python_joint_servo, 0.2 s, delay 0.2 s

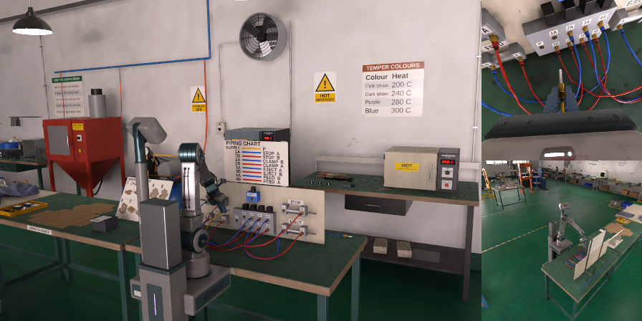R joints 4 0 26 127 -32 33 60, 481 102 1011, 48 -12 -87, -23 -97 0, 14. Torso joints 455. Base. Camera -1316 -1062 1625, 85 50 -16, 50 -87 -3
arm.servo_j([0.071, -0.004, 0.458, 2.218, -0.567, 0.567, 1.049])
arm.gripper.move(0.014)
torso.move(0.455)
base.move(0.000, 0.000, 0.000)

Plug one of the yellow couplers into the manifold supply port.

arm.servo_j([0.051, 0.200, 0.422, 2.194, -0.815, 0.390, 1.125])
arm.gripper.move(0.000)
